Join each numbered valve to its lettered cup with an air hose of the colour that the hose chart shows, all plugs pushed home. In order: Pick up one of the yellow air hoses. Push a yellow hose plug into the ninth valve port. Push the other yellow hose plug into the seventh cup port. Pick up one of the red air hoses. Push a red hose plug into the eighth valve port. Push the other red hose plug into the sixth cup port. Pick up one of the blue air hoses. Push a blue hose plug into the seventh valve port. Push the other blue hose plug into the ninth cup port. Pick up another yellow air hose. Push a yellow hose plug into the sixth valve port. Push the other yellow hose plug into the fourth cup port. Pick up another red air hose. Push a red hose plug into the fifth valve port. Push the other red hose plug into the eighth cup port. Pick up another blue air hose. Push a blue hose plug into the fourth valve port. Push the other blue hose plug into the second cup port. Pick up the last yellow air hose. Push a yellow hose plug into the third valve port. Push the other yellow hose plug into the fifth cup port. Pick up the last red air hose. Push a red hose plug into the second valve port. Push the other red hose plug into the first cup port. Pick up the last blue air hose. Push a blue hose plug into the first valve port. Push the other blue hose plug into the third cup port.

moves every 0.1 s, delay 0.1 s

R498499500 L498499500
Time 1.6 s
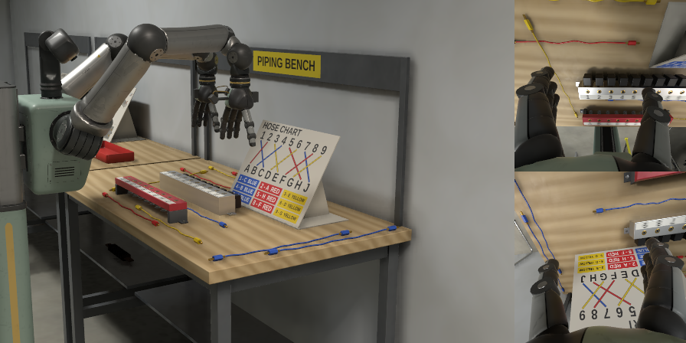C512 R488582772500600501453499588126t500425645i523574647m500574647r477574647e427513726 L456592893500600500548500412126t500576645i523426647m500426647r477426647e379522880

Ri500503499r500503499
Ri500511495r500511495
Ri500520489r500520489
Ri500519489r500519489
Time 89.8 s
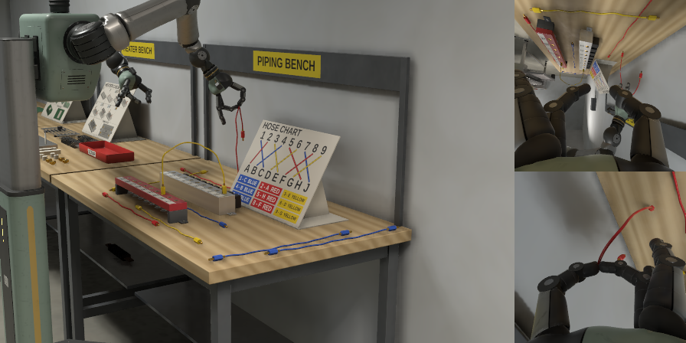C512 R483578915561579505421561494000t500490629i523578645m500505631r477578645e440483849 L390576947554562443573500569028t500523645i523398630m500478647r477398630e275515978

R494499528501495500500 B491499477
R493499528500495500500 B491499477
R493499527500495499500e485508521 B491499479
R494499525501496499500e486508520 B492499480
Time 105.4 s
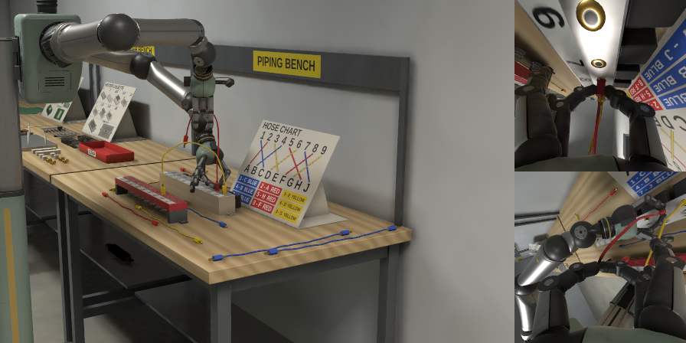C512 R456566822492574567509567426000t500490629i523578645m500505631r477578645e411506716 L468630820524576440591504542007t500514644i523422645m500489645r477422645e397539907

Lt500490496m500517493
Lt500491497m500515494
Lm500514494
Lt500492497m500513494
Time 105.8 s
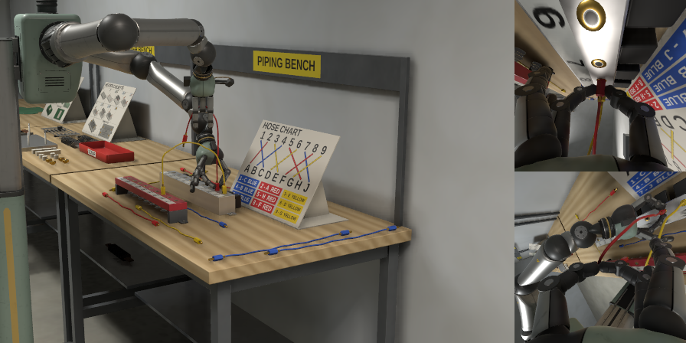C512 R456565822492574567509567426000t500490629i523578645m500505631r477578645e411506716 L468630820524576440591504542008t500514644i523422645m500489646r477422645e397539907

Lt500493497m500512495
Lt500494498m500511496
hold
hold
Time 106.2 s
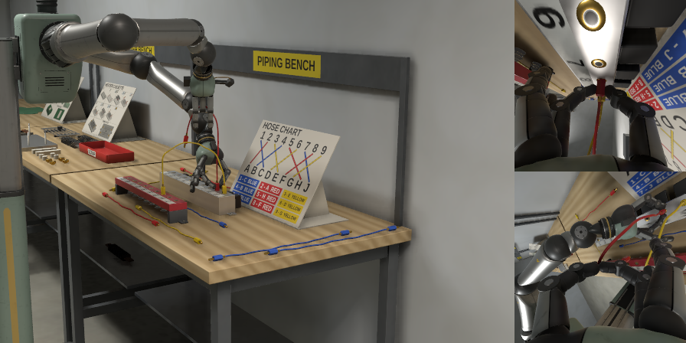C512 R456565821492574567509567426000t500490629i523578645m500505631r477578645e411506716 L468630820524576440591504542008t500514644i523422645m500489646r477422645e397539907

Lm500510496
hold
hold
hold
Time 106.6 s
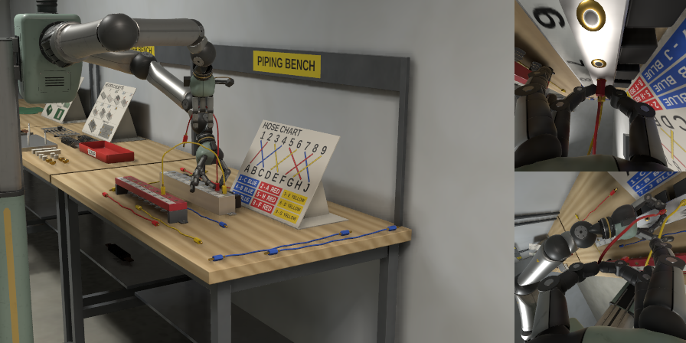C512 R456565822492574567509567426000t500490629i523578645m500505631r477578645e411506716 L468630820524576440591504542008t500514644i523422645m500489646r477422645e397539907

hold
hold
hold
Lm500509496
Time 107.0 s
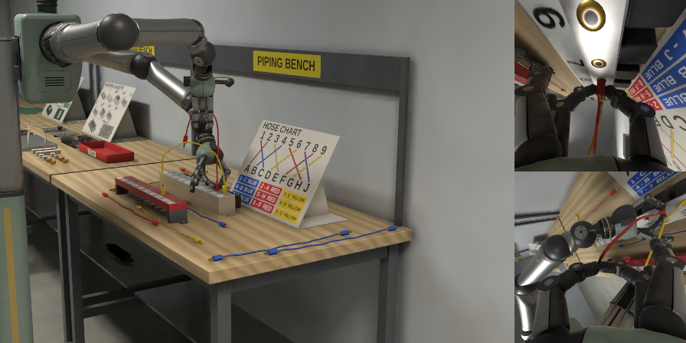C512 R456565822492574567509567426000t500490629i523578645m500505631r477578645e411506716 L468630820524576440591504542008t500514644i523422645m500489646r477422645e397539907

hold
hold
Lt500492497m500513495
Lt500491496m500515494
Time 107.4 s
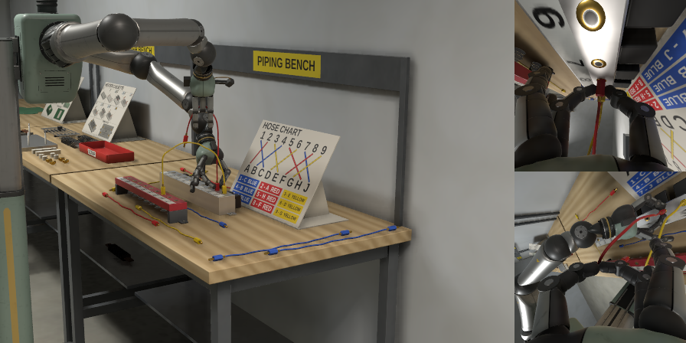C512 R456565821492574567509567426000t500490629i523578645m500505631r477578645e411506716 L468630820524576440591504542009t500514644i523422645m500488645r477422645e397539907

Lt500492497m500513495
Lt500496499m500506498
Lt500501500m500499500
hold
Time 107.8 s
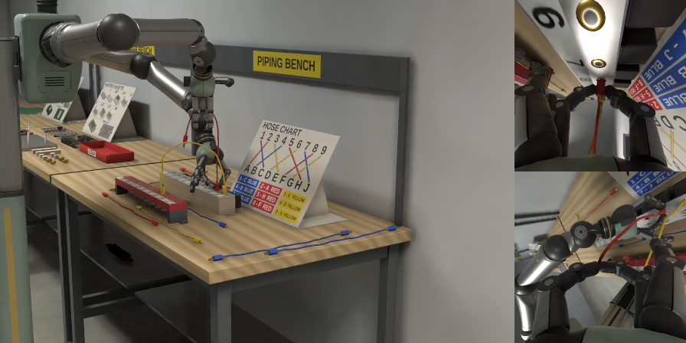C512 R456565822492574567509567426000t500490629i523578645m500505631r477578645e411506716 L468630820524576440591504542009t500514644i523422645m500488646r477422645e397539907

Lt500501500m500499500
Lt500501500
Lt500502500m500498500
Lt500506500i500495498m500494500r500495498
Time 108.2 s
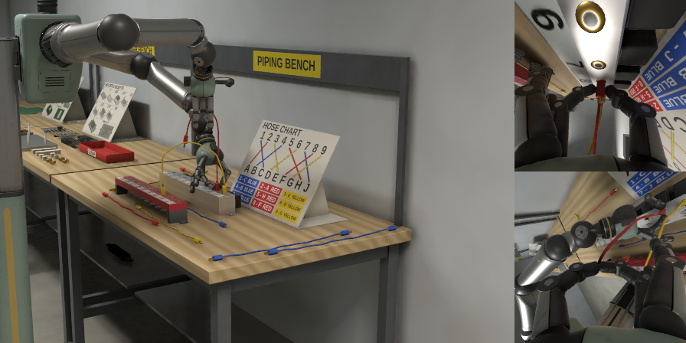C512 R456566821492574567509567426000t500490629i523578645m500505631r477578645e411506716 L468630820524577440591504542012t500516644i523422645m500486646r477422645e397539906

Lt500509500i500487493m500493500r500487493
Lt500506501i500484491m500494501r500484491
L499499501i500485490r500485490
Li500488491r500488491
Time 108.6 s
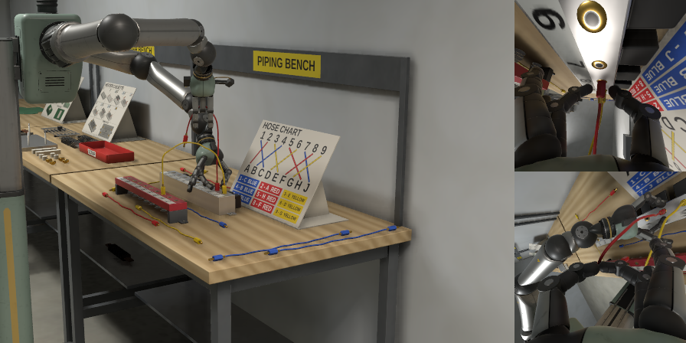C512 R456565821492574567509567426000t500490629i523578645m500505631r477578645e411506716 L468630820524577440591504542025t500523644i523411640m500480646r477411640e397539906

Li500491493m500499500r500491493
hold
hold
L498496502
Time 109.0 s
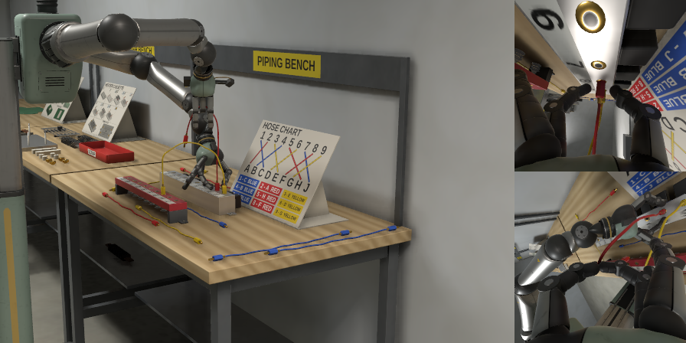C512 R456565821492574567509567426000t500490629i523578645m500505631r477578645e411506716 L468630820524577440591504542028t500524645i523398630m500479647r477398630e397540906

L497492505
L493487511500499500500e500489514
L488482516500498500500
L481478521500495501500
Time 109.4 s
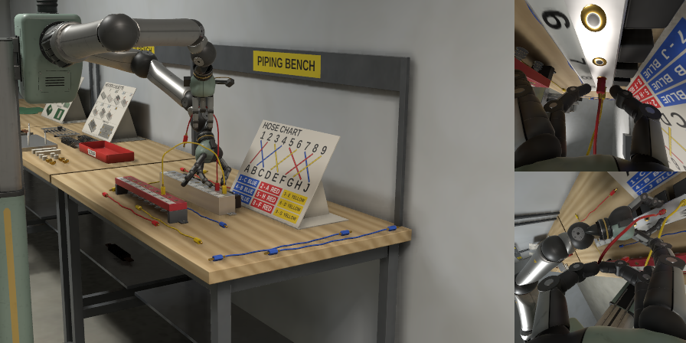C512 R456565821492574567509567426000t500490629i523578645m500505631r477578645e411506716 L466626823525577441590504543028t500524645i523398630m500478647r477398630e397535914

L473477525501491502500
L465479527502487503500
L461479527501485504500e486487539
L461478521501484505500
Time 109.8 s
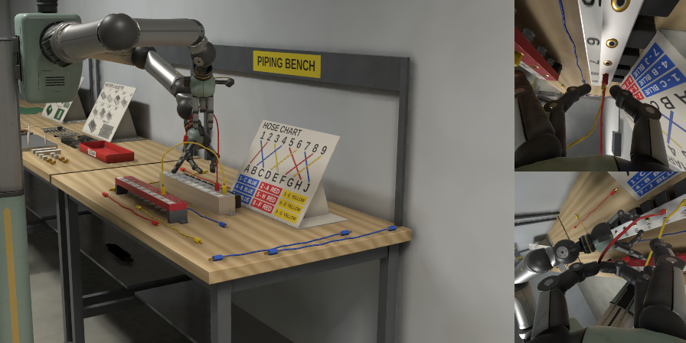C512 R456566822492574567509567426000t500490629i523578645m500505631r477578645e411506716 L456618833530578446584506555028t500524645i523398630m500478647r477398630e393531928

L464474514502483504500
L469469503502484504500
L474463492501484504500
L479459483502484505500e515471478
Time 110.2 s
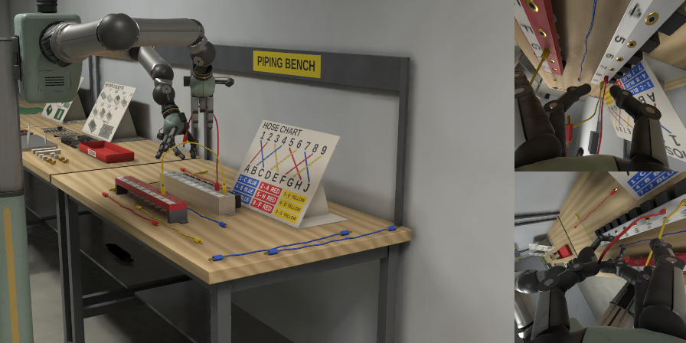C512 R456565822492574567509567426000t500490629i523578645m500505631r477578645e410506716 L441607839538581455567509574028t500524645i523398630m500478647r477398630e389524938

L484457477502484505500e519467465
L490459476502486504500e517469461
L494464477502488503500e513472462
L497473483501490502500e509480469
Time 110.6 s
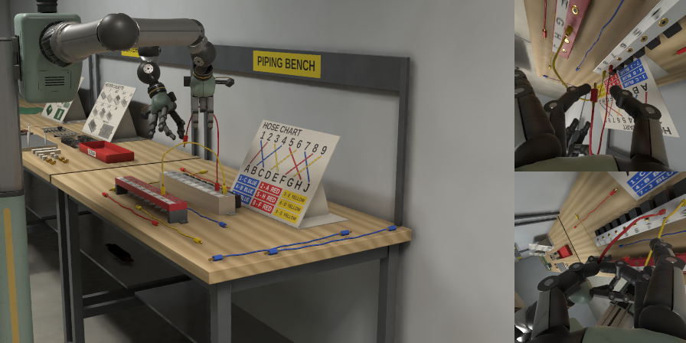C512 R456565821492574567509567426000t500490629i523578645m500505631r477578645e411506716 L434589831542584466547511587028t500524645i523398630m500478647r477398630e395511926

L499482489501494502500e505487479
L500491495500497501500e503494487
hold
L498499500500500500500
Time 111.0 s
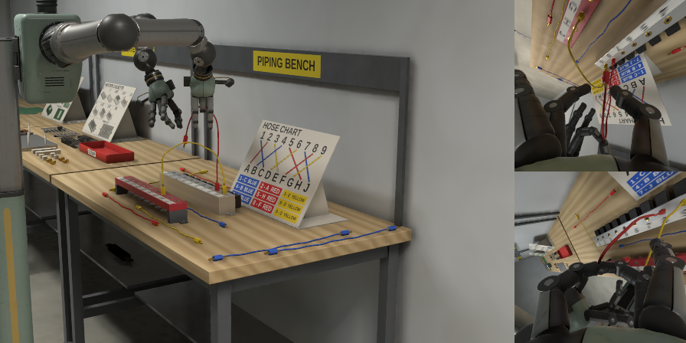C512 R456565821492574567509567426000t500490629i523578645m500505631r477578645e411506716 L435581825543586472537511592028t500524645i523398630m500478647r477398630e397505917

hold
hold
hold
hold
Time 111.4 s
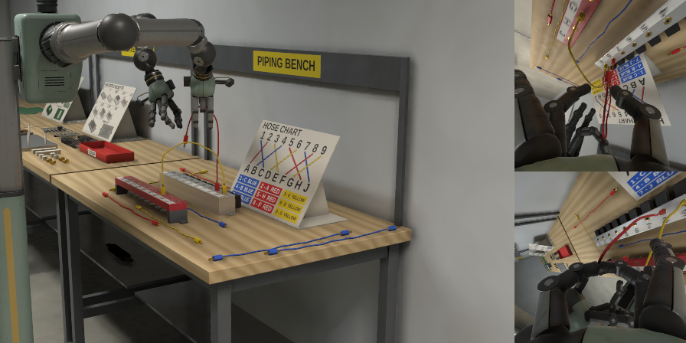C512 R456566822492574567509567426000t500490629i523578645m500505631r477578645e411506716 L435581825543586472538511592028t500524645i523398630m500478647r477398630e397505917

hold
hold
hold
hold
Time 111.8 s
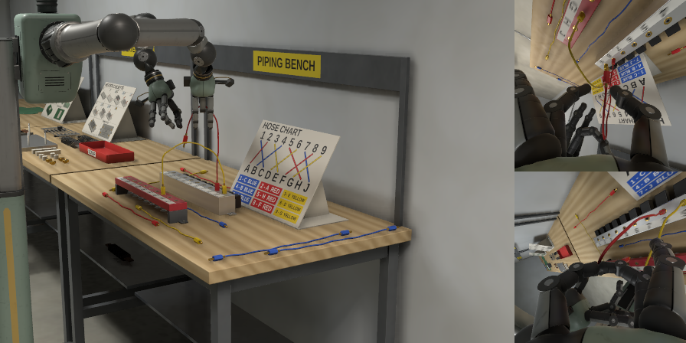C512 R456565821492574567509567426000t500490629i523578645m500505631r477578645e411506716 L435581825543586472538511592028t500524645i523398630m500478647r477398630e397505917

hold
hold
hold
hold
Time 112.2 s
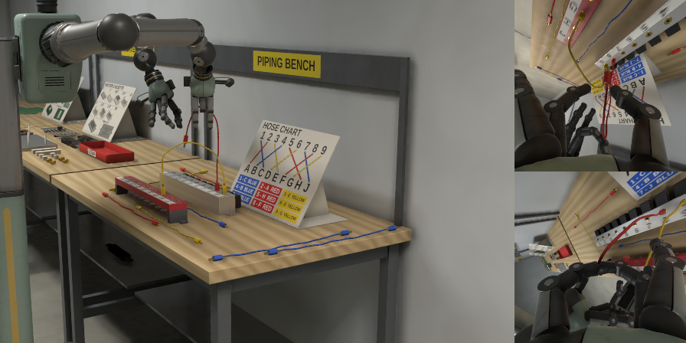C512 R456565821492574567509567426000t500490629i523578645m500505631r477578645e411506716 L435581825543586472538511592028t500524645i523398630m500478647r477398630e397505917

hold
hold
hold
hold
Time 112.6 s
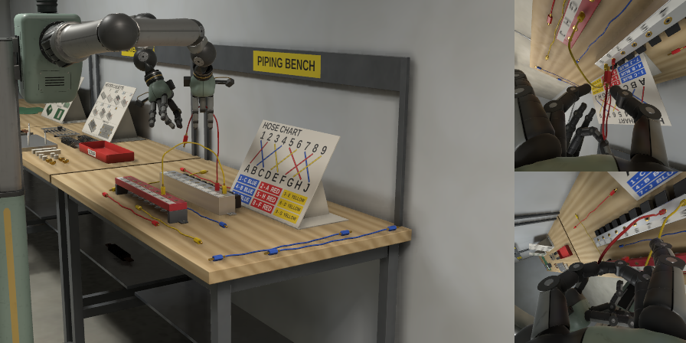C512 R456565821492574567509567426000t500490629i523578645m500505631r477578645e411506716 L435581825543586472538511592028t500524645i523398630m500478647r477398630e397505917

hold
hold
hold
hold
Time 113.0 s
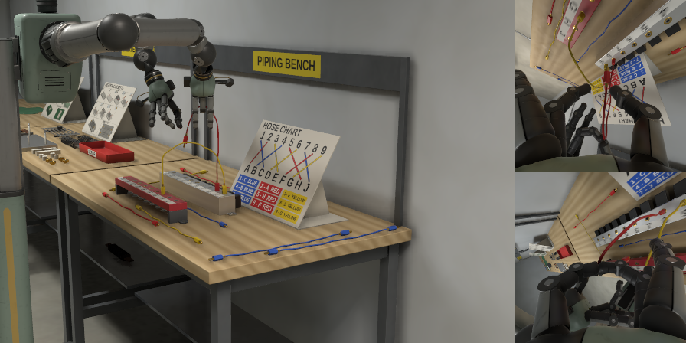C512 R456565821492574567509567426000t500490629i523578645m500505631r477578645e411506716 L435581825543586472538511592028t500524645i523398630m500478647r477398630e397505917

L502504501501499499500
L506509502502497498500
L509514502502496498500
L510516501502496498500
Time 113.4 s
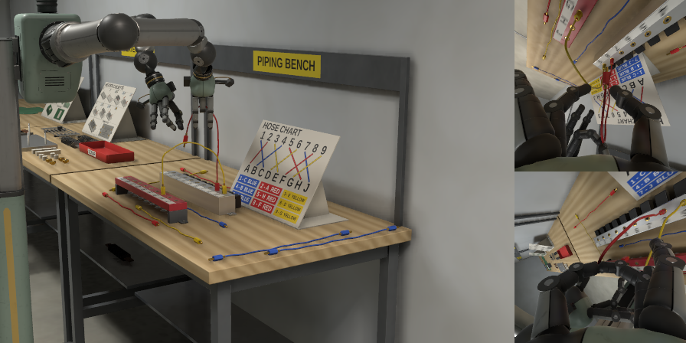C512 R456565822492574567509567426000t500490629i523578645m500505631r477578645e411506716 L436583825545586474536509593028t500524645i523398630m500478647r477398630e398505915

L509514499
L508510498t500498500m500502500
L506507498t500495500m500505500
L504504499t500495500
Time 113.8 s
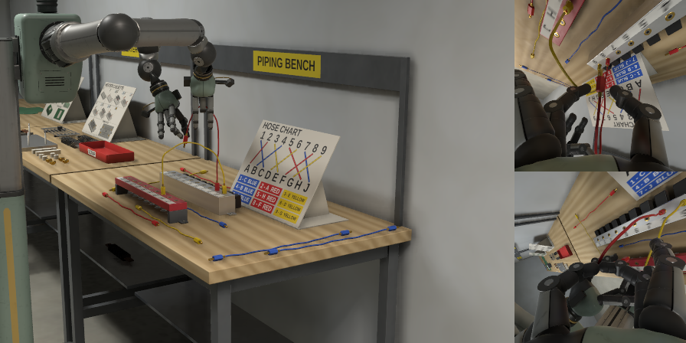C512 R456566821492574567509567426000t500490629i523578645m500505631r477578645e411506716 L441589825547585477533507594027t500523645i523398630m500479647r477398630e399509912

L501501500t500495500m500505500
Lt500495500m500505500
Lt500495500m500505500
Lt500494498m500508497
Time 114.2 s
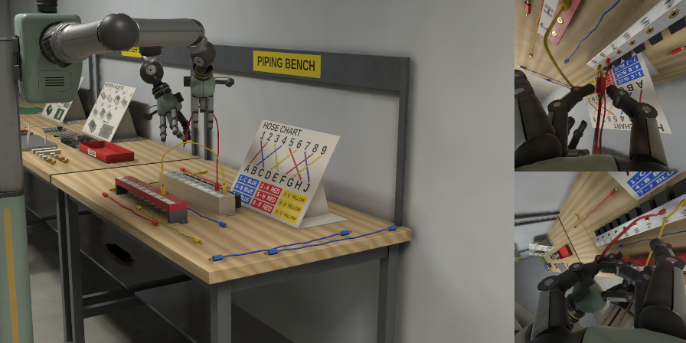C512 R456565822492574567509567426000t500490629i523578645m500505631r477578645e411506716 L442591824547585477533507594016t500518645i523398630m500485647r477398630e399510911

Lt500499500m500501500
Lt500494498m500508497
Lt500485493i500503502m500523489r500503502
Lt500476487i500506505m500535478r500506505
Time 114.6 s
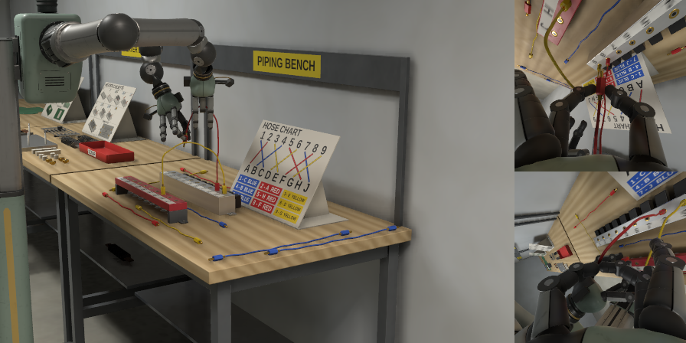C512 R456565821492574567509567426000t500490629i523578645m500505631r477578645e411506716 L442591824547585477533507594010t500515645i523398630m500487646r477398630e399510911

Lt500475487i500506505m500536477r500506505
Li500506505r500506505
Li500506505r500506505
Li500507505r500507505
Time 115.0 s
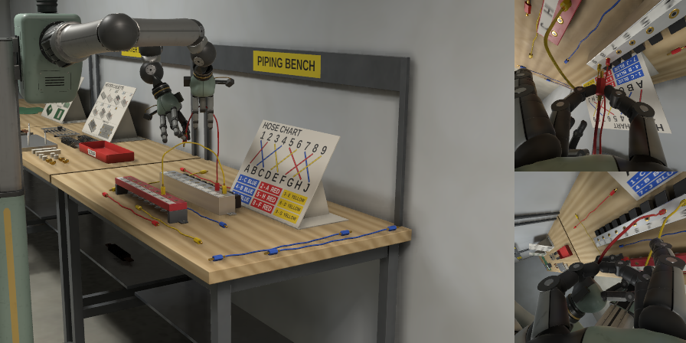C512 R456565821492574567509567426000t500490629i523578645m500505631r477578645e411506716 L442591824547585477533507594007t500513644i523404635m500489646r477404635e399510911

hold
hold
Rt500502498i500502499m500495496r500502499 Li500503502r500503502
Rt500497499i500512494m500503498r500511494
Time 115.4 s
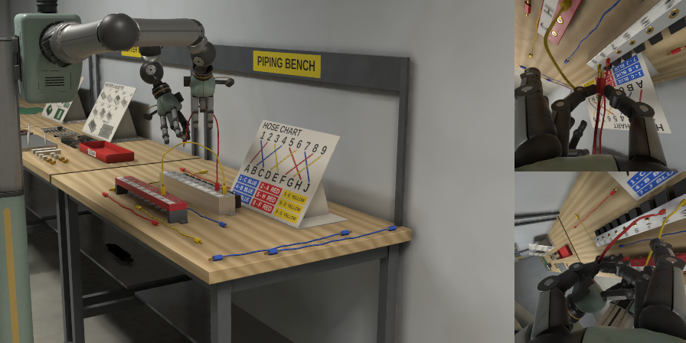C512 R456565821492574567509567426000t500490629i523578645m500505631r477578645e411506716 L442591824547585477533507594007t500513644i523411640m500489646r477411640e399510911

Rt500491500i500520488m500512499r500516491
Rt500489501i500518488m500514500r500519488
Ri500514489r500516489
Rm500506501r500509493
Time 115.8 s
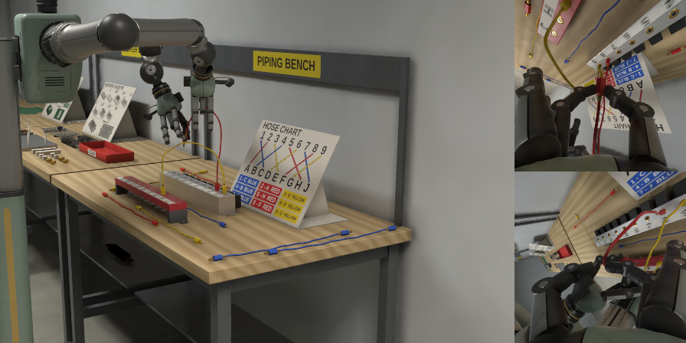C512 R456565821492574567509567426017t500482629i523597634m500516630r477596635e411506716 L442591824547585477533507594007t500513644i523413641m500489646r477413641e399510911

Rr500504496
hold
hold
hold
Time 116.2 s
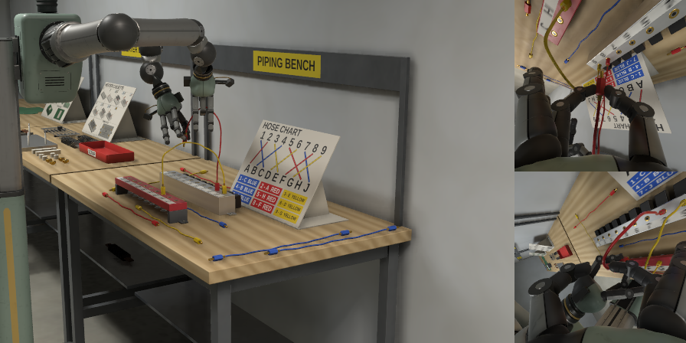C512 R456565821492574567509567426024t500478629i523603629m500520631r477602629e411506716 L442591824547585477533507594007t500513644i523413641m500489646r477413641e399510911

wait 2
R498497499
R499494496
R501490493499499499500 L496499500500500499500
R504487491497499499500 L491500499500500498500
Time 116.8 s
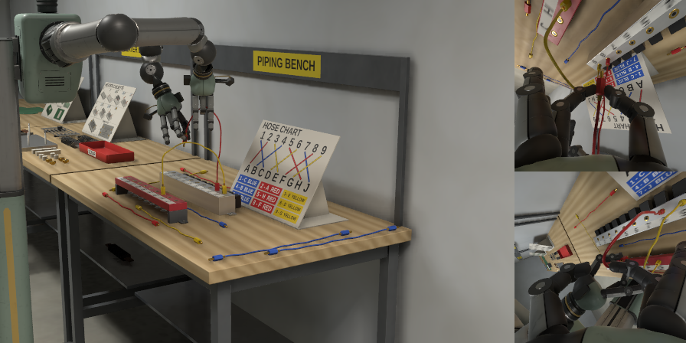C512 R456564820492574567509567426024t500478629i523603629m500520631r477602629e410506716 L442591824547585477533507594007t500513644i523413641m500489646r477413641e399510911

R509489494495498498500 L483504498499501497500
R514494501491497496500 L475509497499502495500
R519501508488495495500 L470517495499502493500e501510494
R522507515485494494500 L468526493498502492500e503516490
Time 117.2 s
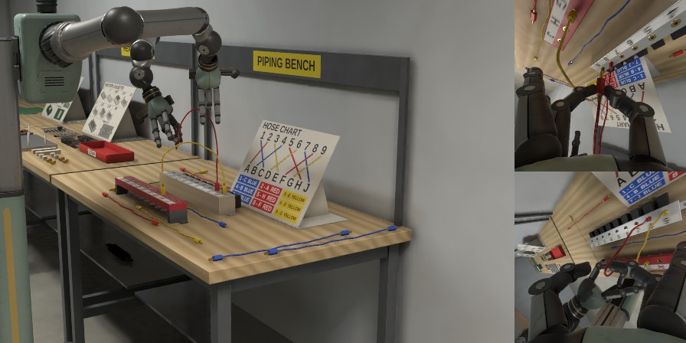C512 R462561818493581559515559421024t500478629i523603629m500520631r477602629e413502719 L434594823552582476535506594007t500513644i523413641m500489646r477413641e399512912

R524511518484494494500 L470532491498502492500
R525511519484494494500 L473536490499502493500
R525512518483493495500 L478536490499501495500
R525512518483493495500 L483535491
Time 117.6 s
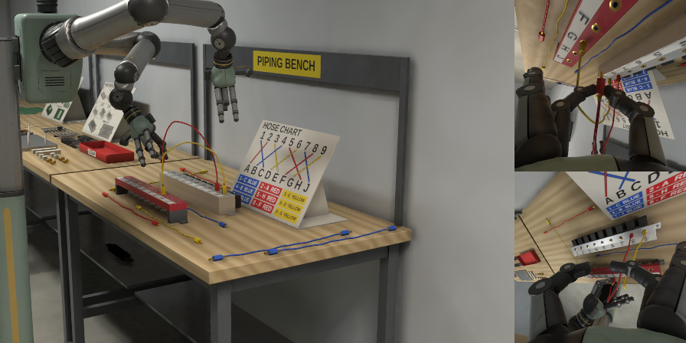C512 R473566825495593537527537411024t500478629i523603629m500520631r477602629e427490737 L423608819559576472538504592006t500513644i523413641m500489646r477413641e400521906

R524512518484493495500 L489530494499501499500e495528498
R525511519484493495500 L494524498e495523504
R523512518484494496500 L497518500e497513503
R520510516486494497500 L499511501
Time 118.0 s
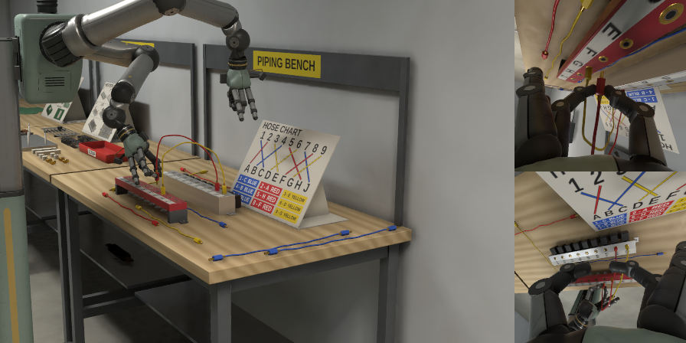C512 R485572832498599513539513409024t500478629i523603629m500520631r477602629e436483765 L419621816560574472538504592006t500513644i523413641m500489646r477413641e399533904

R515507512489495497500 L498505500
R509504507493497498500 L498501499
R504502503496498499500
hold
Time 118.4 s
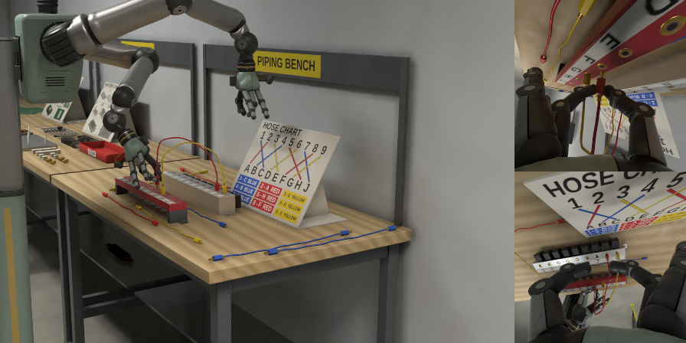C512 R492575837500600499544499410024t500478629i523603629m500520631r477602629e439482785 L419623816560574471539504592006t500513644i523413641m500489646r477413641e399535903

hold
R498499501
hold
hold
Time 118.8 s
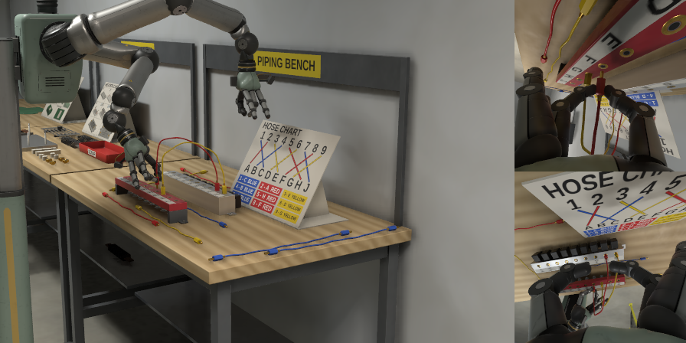C512 R492575837501600498545498411024t500478629i523603629m500520631r477602629e439483787 L419623816560574471539504592006t500513644i523413641m500489646r477413641e399535903

hold
hold
L498501500e499503503
L498504501e498507506
L499506501e497509506
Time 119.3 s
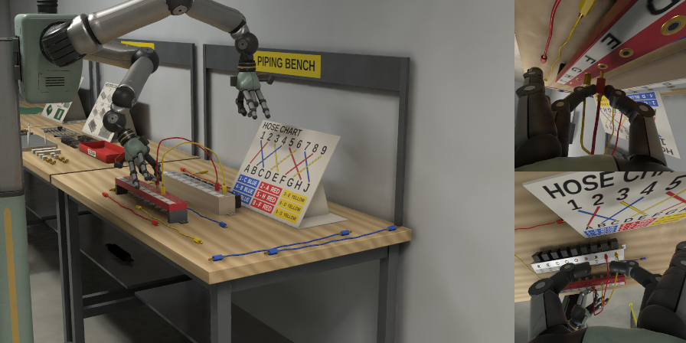C512 R492575837501600498545498411024t500478629i523603629m500520631r477602629e439482787 L419624816560574471539504592006t500513644i523413641m500489646r477413641e398536904

L499507501e497508504
L498507501e498505503
L498507501e499502501
L497509502e500500499
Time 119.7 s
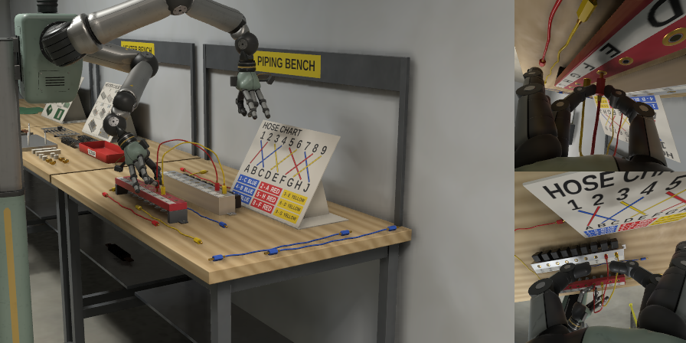C512 R492575837501600498545498411024t500478629i523603629m500520631r477602629e439482787 L419627816561574471539504592006t500513644i523413641m500489645r477413641e397539905

L497511502
L497511502
L497513503e497508503
L498511502e496511506
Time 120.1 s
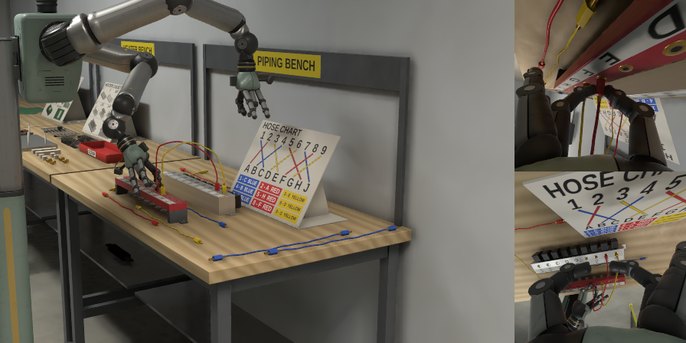C512 R492575837501600498545498411024t500478629i523603629m500520631r477602629e439482787 L419629817561574471538504592006t500513644i523413641m500489645r477413641e397540906

L496510503e496510505
L497507502
L498503501t500482491m500528484
L499501501t500494498m500511496
